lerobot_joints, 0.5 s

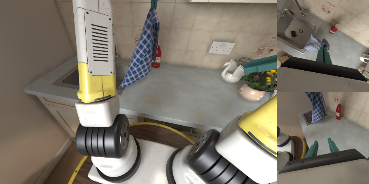R joints 31 9 -19 102 43 94 -128, 453 -317 1180, 28 77 -57, 94 -34 -1, 40. L joints 7 23 45 52 -39 101 40, 619 113 1365, 28 10 -95, 31 -95 -1, 2. Head 14 41. Camera -55 20 1409, 73 18 -66, 24 -97 0
{"right_j1.pos": 30.8, "right_j2.pos": 9.4, "right_j3.pos": -18.5, "right_j4.pos": 102.4, "right_j5.pos": 43.3, "right_j6.pos": 93.7, "right_j7.pos": -128.3, "right_grip.pos": 36, "left_j1.pos": 7.0, "left_j2.pos": 23.1, "left_j3.pos": 44.8, "left_j4.pos": 52.4, "left_j5.pos": -38.6, "left_j6.pos": 101.3, "left_j7.pos": 40.0, "left_grip.pos": 2, "pan.pos": 14.1, "tilt.pos": 41.3}

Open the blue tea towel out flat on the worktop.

{"right_j1.pos": 30.9, "right_j2.pos": 9.4, "right_j3.pos": -18.5, "right_j4.pos": 102.4, "right_j5.pos": 43.3, "right_j6.pos": 93.8, "right_j7.pos": -128.3, "right_grip.pos": 37, "left_j1.pos": -9.4, "left_j2.pos": 32.5, "left_j3.pos": 40.9, "left_j4.pos": 37.3, "left_j5.pos": -47.5, "left_j6.pos": 106.8, "left_j7.pos": 44.8, "left_grip.pos": 2, "pan.pos": 14.1, "tilt.pos": 41.3}
